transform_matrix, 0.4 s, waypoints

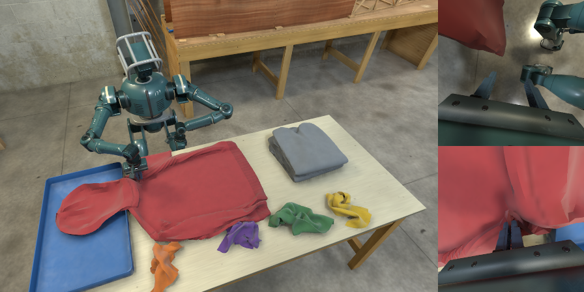R 537 -136 848, -9 0 -100, 0 -100 0, 4. L 280 112 684, 6 -17 -98, -100 -1 -6, 60. Base. Camera 1502 -20 1938, -68 23 -70, 32 95 0
right matrix: 0.996 0.002 -0.087 0.537 0.002 -1.000 0.001 -0.136 -0.087 -0.001 -0.996 0.848; gripper: 0.004
left matrix: 0.001 -0.998 0.064 0.280 -0.985 -0.012 -0.173 0.112 0.173 -0.063 -0.983 0.684; gripper: 0.060
base: 0.000 0.000 0.000

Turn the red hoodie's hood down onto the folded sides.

right matrix: 0.996 0.002 -0.087 0.537 0.002 -1.000 -0.001 -0.136 -0.087 0.000 -0.996 0.847; gripper: 0.000
left matrix: -0.019 -0.992 0.128 0.280 -0.934 -0.028 -0.357 0.108 0.357 -0.127 -0.925 0.582
